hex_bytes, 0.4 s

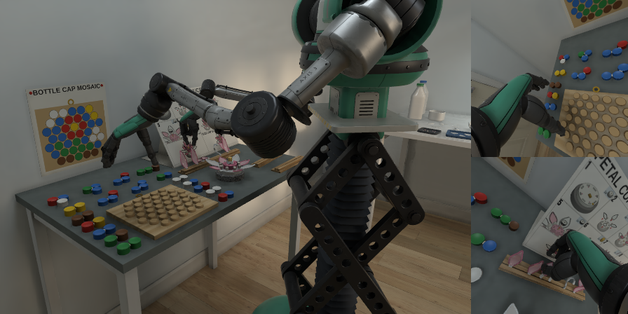R -169 377 1275, 7 100 -5, -75 9 66, 10, tips 15 29 124, 15 65 126, 6 43 74, -10 40 66, -22 39 59. L -270 310 868, 0 100 0, 100 0 0, 96, tips 15 12 123, 21 -106 124, 4 -106 125, -13 -107 122, -28 -104 102. Base. Camera 476, 0 32 95, 100 -1 0

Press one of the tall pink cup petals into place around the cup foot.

82679294E7FF807838E3E800800800800800800800800800800800800800800800800800800800800800000800800800800800800800800800800800800800800800800800800
